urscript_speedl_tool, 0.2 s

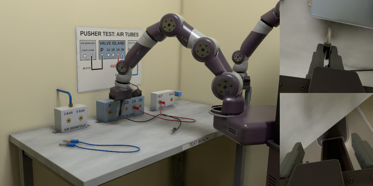R 465 300 1362, 0 100 0, 97 0 23, 94. L -97 335 1312, -15 98 16, 72 0 69, 14. Base. Camera 393, 0 18 98, 100 -1 0

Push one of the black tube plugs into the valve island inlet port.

speedl(in_tool([0.000, 0.000, 0.000, 0.00, 0.00, 0.00]), a=5) # right
rq_move(0) # right
speedl(in_tool([0.023, -0.007, 0.012, -0.01, 0.00, 0.04]), a=5) # left
rq_move(255) # left
set_base([0.000, 0.000, 0.00])
